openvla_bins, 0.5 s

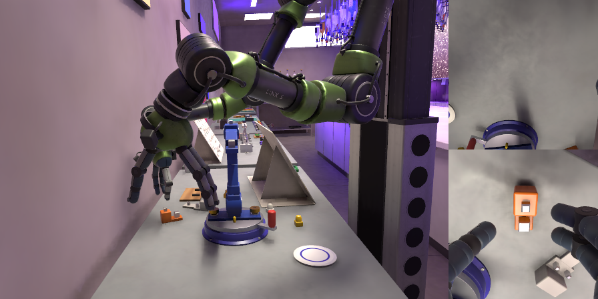R -191 136 1055, 3 98 19, -45 -16 88, 48, tips 0 -33 145, 12 32 147, -12 32 147. L -92 83 578, 4 98 18, -96 -1 27, 126, tips 0 75 145, 12 -74 147, -12 -74 147. Base. Camera 415, -4 -98 -18

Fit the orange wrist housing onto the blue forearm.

128 139 132 128 144 129 97 128 128 128 128 128 128 128 128 128 128 128 128 128 128 128 255 128 128 128 128 128 128 128 128 128 128 128 128
